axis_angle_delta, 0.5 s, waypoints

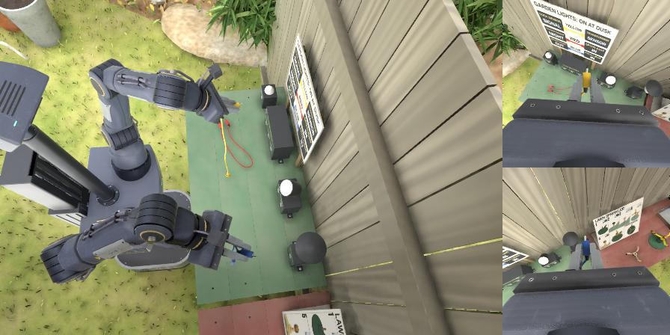R 493 -339 616, 70 -25 -66, -34 -94 0, 14. L 496 72 580, 65 26 -71, 37 -93 0, 14. Base. Camera 471 -425 1315, 8 38 -92, 100 -9 5

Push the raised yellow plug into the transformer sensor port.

right position: 0.5 0.7 -0.2; rotation: 0.07 0.09 0.99 0.9; gripper: 0.0
left position: 0.5 2.0 0.4; rotation: 0.21 -0.67 -0.71 1.0; gripper: 0.0
base: 0.0 0.0 0.0
